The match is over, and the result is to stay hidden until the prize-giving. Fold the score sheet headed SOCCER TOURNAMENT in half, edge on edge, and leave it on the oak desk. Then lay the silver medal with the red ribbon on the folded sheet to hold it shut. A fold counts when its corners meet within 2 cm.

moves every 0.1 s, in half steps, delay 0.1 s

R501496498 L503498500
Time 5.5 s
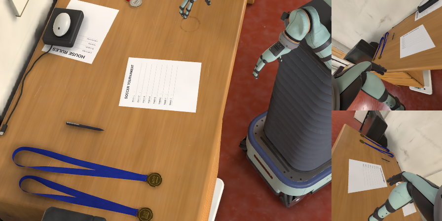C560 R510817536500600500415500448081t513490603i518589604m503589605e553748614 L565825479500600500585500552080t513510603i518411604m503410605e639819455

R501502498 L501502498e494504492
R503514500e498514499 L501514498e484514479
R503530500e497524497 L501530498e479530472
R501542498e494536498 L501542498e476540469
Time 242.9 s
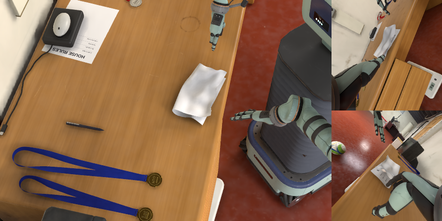C560 R528853529500600500460500408040t513503604i513576606m505537563e570802616 L556858439488597479588500452025t547413563i523379581m504371586e614786376

R482496477t500508500i500493500 L503496500
R464496456500502500500t500512500i500489500
R448494441t500506500i500493500e429534451
R443492434500502500500t500504500m500500499e427538441
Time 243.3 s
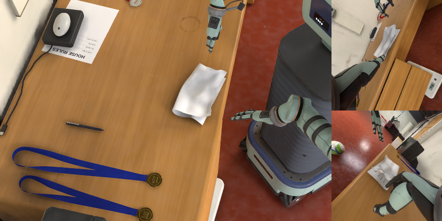C560 R523853525500600500460500408030t513510605i513569606m505537563e563805612 L556857439488597479588500452025t547413563i523379581m504371586e614786376

R449492436t500499500i500498500m500500499
R454492443502502501500t500502500i500497500m499500500
R462492452t500501500i500497500m500500501
R473494464499502502500t500506499i500493499m500500499
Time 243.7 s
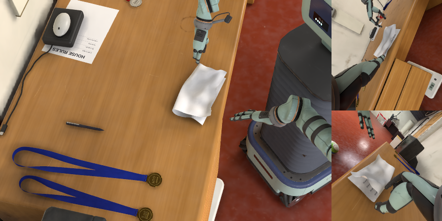C560 R511852511501600501459501409025t513513605i513565606m505537562e547811600 L556858438488597479588500452025t547413563i523379581m504371586e614786376

R485494480t500501500i500498500m501500500
Rt500501500i500501500
Ri500502500m500500501
hold
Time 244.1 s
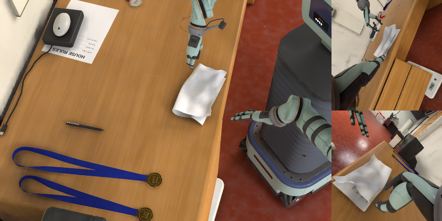C560 R507851506500600501458501409021t513516604i513561605m506536562e543813595 L556857438488597479588500452025t547413563i523379581m504371586e615786376

R503498500 L503498505
R503502497504504498500 L509506536500494500500
R502504494505510497500 L515514570500490500500
R502504494507512495500 L518518591500488500500
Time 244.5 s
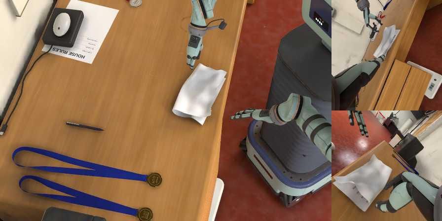C560 R507852505501600502456503410021t513516604i513562605m505536562e542814593 L557859444489597479589500455025t547413563i523379581m504371586e610792380

R505506494508512496500 L522520602500488500500e445576569
R505506494508512496500 L522520605499488502500e449578580
R505506494508510496500 L520520603499488502500e459580589
R504504493508510496500 L513526600502490501500e468574594
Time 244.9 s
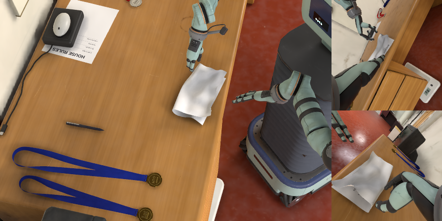C560 R508854504505600508448509415021t513516604i513562605m505536562e540815590 L562864466491597477593500463025t547413563i523379581m504371586e599810398

R504504493507510495500 L504530595502492501500e474562593
R504502495 L494532581e480544583
R504498498500502500500 L487528565e483526567
L475518542
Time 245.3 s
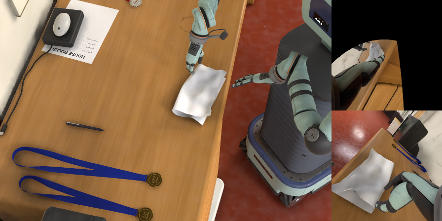C560 R508856503508599511443514419021t513516604i513562605m505536562e539816588 L561871486492597477595500468025t547413563i523379581m504371586e595820416

L467510524
L464504514
L470502511
L479504509
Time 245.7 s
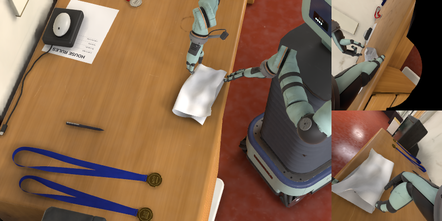C560 R508855503508599511443514419021t513516604i513562605m505536562e539816588 L555874491492597477595500468025t547413563i523379581m504371586e592820420

L491506505500500500500
L500504500
Lm500503503
Lm501501500
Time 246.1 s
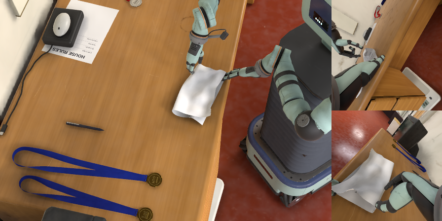C560 R508855503508599511443513419021t513516604i513562605m505536562e539816588 L552875493492597477595500468025t547413563i522379581m503371585e591820422

Lm501503502
L501500498m501500498
hold
R501498498503500500500 Lm501499498
R500510497511500493500 Lm501499497
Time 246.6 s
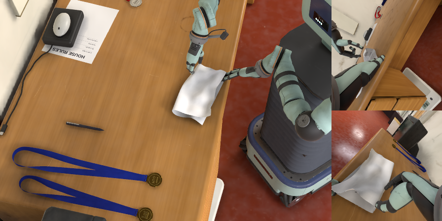C560 R508856503508599511443514419021t513516604i513562605m505536562e539816588 L552875493492597477595501468025t547413563i523379581m503372586e591820422

R500520497517500489500 Lm501500497
R497520500516494490500
R495516503511488493500 Lm502501498
R493514505508486494500 Li500501501m501502500
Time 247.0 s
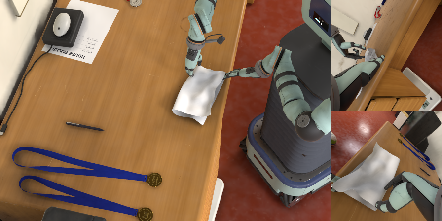C560 R507860504514596523449527419021t513516604i513562605m505536562e535815583 L552875492492597477595500468025t547413563i523379580m504371584e591820422

R493514505507484495500 Lm500500501
R496514505504484498500 Lm499500502
R500516506499486502500 Li500501502m499500502
R503518505489492507500 L503498500m499502504
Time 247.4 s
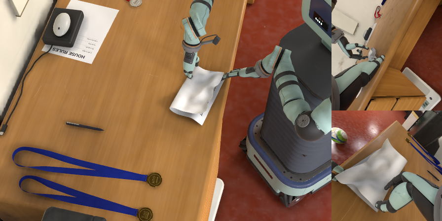C560 R506864505513595527459530414021t513516604i513562605m505536562e534816582 L552875492492597477595500468025t547413563i522379580m504371584e591820422

R505516507481498510500 Lm500501502
R506514508474500512500e551526532 Li500501501
R505514507473500514500e555528534
R503510505477500512500e546520526
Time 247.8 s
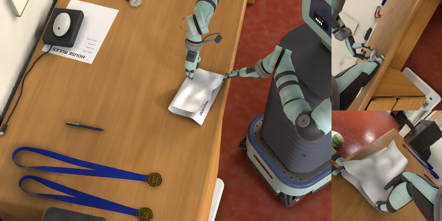C560 R506868506506599513458514410021t513516604i513562605m505536562e541819587 L552875493492597477595501468025t547413563i522379581m503371585e591820422

R503508503482500509500
R503508503486500507500 Lm501501502
R503506503491500505500
Rt500501500i499502501
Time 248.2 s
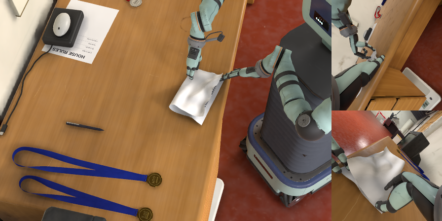C560 R506869506499600499458499409021t513516604i513562605m505536562e550822592 L552875493492597477595501468026t547413563i522379581m503370585e591819422

hold
Lm501502502
Ri501500500 Li501501500
hold
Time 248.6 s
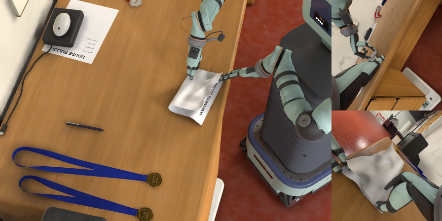C560 R506869506499600499458498409021t513516604i512563606m505536562e550823592 L552875493492597477595501468025t547413563i522379581m503370585e591819422

Rt500500501 Li501501501
Li501500501
hold
Li500501501m501502502
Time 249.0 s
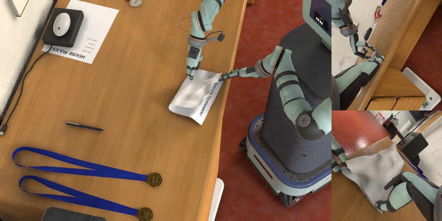C560 R506869506499600499458499409021t513516605i513563606m505536562e550822592 L552875493492597477595501468025t547413563i523379581m503370585e591819422

Ri499500500
Lm501503502
hold
hold
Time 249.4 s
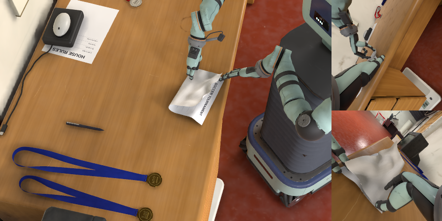C560 R506869506499600499458499409021t513516605i512563606m505536562e550822592 L552875493492597477595501468025t547413563i523379581m504371585e591819422

Lm501502503
Lm501503504
Lm501502503
Li499501501
Rt500500499
R502504501
R503494500 Li500501501
R501482498
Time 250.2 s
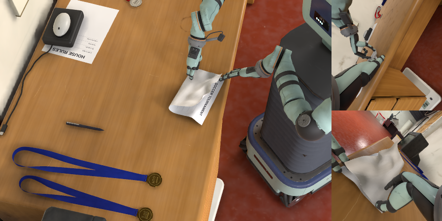C560 R506869506499600499458499409021t513516604i512563606m505536562e550822592 L552875493492597477595501468024t547413563i522380582m504371586e591819422

R501464498
R501450498t500500501 Li500501501m501501502
R501440496
R496438486
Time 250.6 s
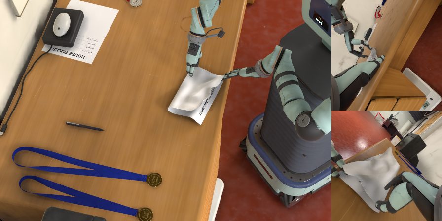C560 R506863506499600499458498409021t513516604i512563606m505536562e548819594 L552875493492597477595501468025t547413563i522380582m504371586e591819422

R485448459 Lm501501501
R474464434501500498500 Lm501500500
R468482420e450520419
R466494414 Li501501501m501500499
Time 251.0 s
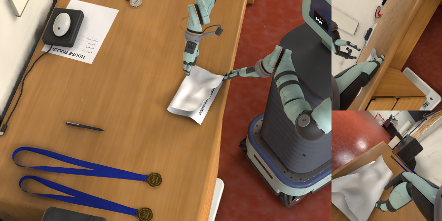C560 R501852496499600499458499409021t513516605i512563606m505536562e536818582 L552875493492597477595501468025t547413563i522380582m504371586e591820422

R466498414500500500500
R468498420 Lm501500499
R474498431 Lm501500499
R481500448 Lm501500499
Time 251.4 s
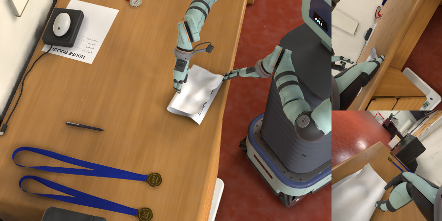C560 R493852478501600500458500409021t513516605i512563606m505536562e529820565 L552875493492597477595501468025t547413563i523381582m504371586e591820422

R492498472 Lm501500498
R499496492 Lm501500498
Lm500500497
R502498501 Lm500499496
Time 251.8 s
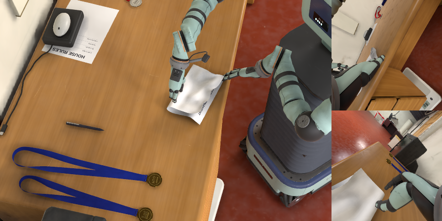C560 R491852472500600500458500409021t513516605i512563606m505536562e528820561 L552875492492597477595501468025t547413563i523381582m504371586e591820422

Li500500501m500499496
Lm500501500
Li500500501m500501502
Li500499500m500502504
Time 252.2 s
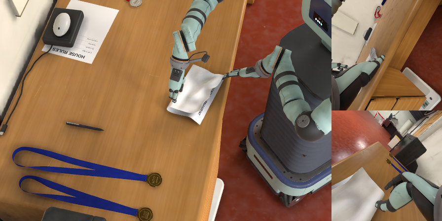C560 R491852473500600499458499409021t513516605i512563606m505536562e528820561 L552875493492597477595500468025t547413563i522379581m504371583e591820422

hold
Li500501501m500501503
Lm500500502
Li500501501
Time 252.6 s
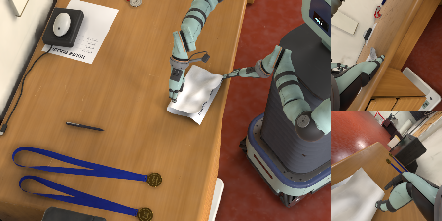C560 R491852473500600499458499409021t513516605i512563606m505536562e528820561 L552875493492597477595500468025t547413563i522380582m504370585e591820422

Li501500500m499500500
Li501499499m500499499
R500500500 Lm500499498
R496520505491500505500
R491538508481500510500 Li501500499
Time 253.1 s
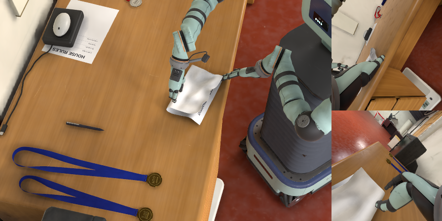C560 R491853473499600498458498409021t513516605i512563606m505536562e529822562 L552875493492597477595500468026t547413563i522379581m504370585e591820422

R494536508479500509500
R498528506482500509500 Lm500499498
R500526503 Li500500499m500499497
R503526500 Li501499498m500499497
